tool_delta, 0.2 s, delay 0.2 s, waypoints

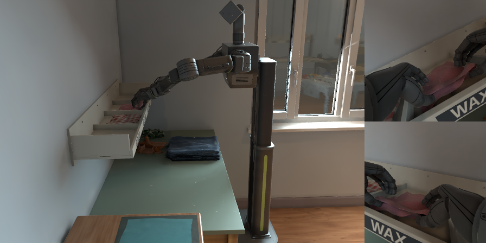R -269 487 1926, -30 75 -59, -93 -37 -1, 30, tips 13 18 105, 18 61 105, 4 61 105, -10 61 102, -23 63 91. L -266 486 1819, -35 87 34, 93 37 1, 31, tips 12 -18 104, 18 -61 105, 4 -61 105, -11 -61 102, -23 -63 92. Base. Camera 867, -1 31 95, 100 2 0

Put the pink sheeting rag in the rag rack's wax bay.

R491499479501500500501t500499500i500501500m500500500r500500500l500501500 L485501483501500501499t501501500i500500500m500499500r500500500l500500500 B500500500
